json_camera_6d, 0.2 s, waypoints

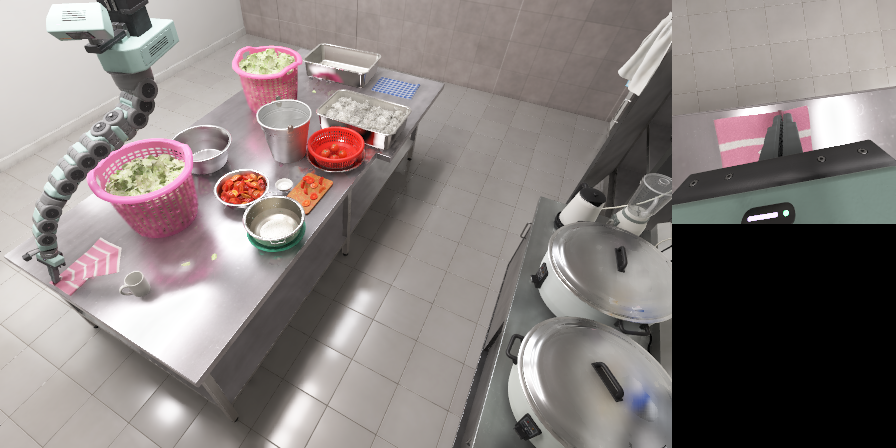R -1284 253 1713, -22 82 53, -91 -37 20, 2. Base. Camera 2255, 0 -67 -74
{"arm": {"position": [-1.284, 0.253, 1.713], "rotation": [-0.362, 0.440, -0.822, -0.907, -0.370, 0.202], "gripper": 0.002}, "base": [0.000, 0.000, 0.000]}

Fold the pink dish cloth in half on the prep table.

{"arm": {"position": [-1.290, 0.256, 1.724], "rotation": [-0.358, 0.424, -0.832, -0.905, -0.376, 0.198], "gripper": 0.023}, "base": [0.000, 0.000, 0.000]}
